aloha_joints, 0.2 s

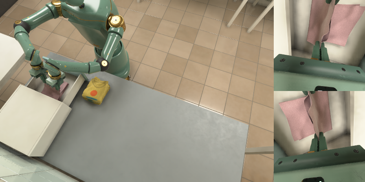R joints 117 20 -90 80 -129 98 124, 671 -75 110, 36 5 -93, 93 -6 35, 2. L joints 95 9 -54 74 97 -121 -3, 683 36 108, 34 -16 -93, -93 7 -35, 2. Torso joints 157. Base. Camera 867 712 1060, -35 -17 -92, -38 92 -2
[1.661, 0.156, -0.940, 1.287, 1.686, -2.115, -0.052, 0.02, 2.036, 0.351, -1.563, 1.404, -2.258, 1.713, 2.167, 0.02, 0.157, 0.000, 0.000, 0.000]

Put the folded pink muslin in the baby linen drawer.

[1.656, 0.163, -0.953, 1.303, 1.737, -2.146, -0.020, 0.00, 2.027, 0.363, -1.561, 1.436, -2.247, 1.735, 2.194, 0.00, 0.157, 0.000, 0.000, 0.000]
